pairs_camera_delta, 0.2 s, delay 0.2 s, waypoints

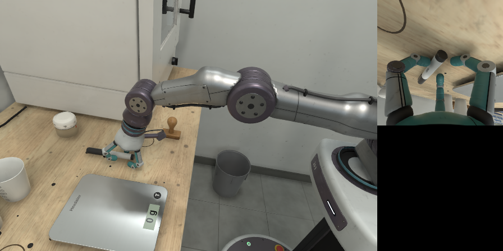R -185 95 650, -37 69 63, -12 63 -77, 37, tips 0 -25 111, 23 13 112, -21 12 111. Camera 509, 12 -77 -63

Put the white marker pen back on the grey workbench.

position x=-1 y=+4 z=-2 rotation rx=+0.3 ry=-0.9 rz=+0.0 grip=+3 thumb thumb_x=+0 thumb_y=+0 thumb_z=+0 index index_x=+3 index_y=+2 index_z=+2 middle middle_x=+0 middle_y=+0 middle_z=-1
